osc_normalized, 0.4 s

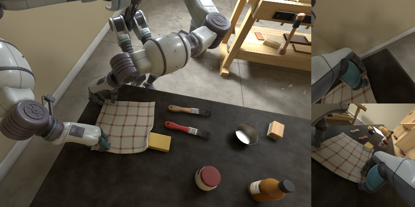R 668 -564 22, 0 0 -100, 57 82 0, 27, tips 21 35 153, 30 82 155, 6 82 154. L 492 -443 22, 1 0 -100, 58 81 0, 29, tips 21 -33 153, 30 -81 155, 6 -83 154. Camera 963 -500 621, -46 33 -82, 54 84 3

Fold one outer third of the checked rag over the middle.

[0.010, 0.011, -0.007, 0.000, 0.000, 0.000, 0.78, 0.001, 0.037, 0.000, 0.000, -0.041, 0.001, 0.000, -0.038, -0.001, 0.004, 0.006, -0.006, 0.000, 0.000, 0.000, 0.73, 0.003, -0.027, 0.001, 0.000, 0.040, 0.000, 0.000, 0.032, 0.000]
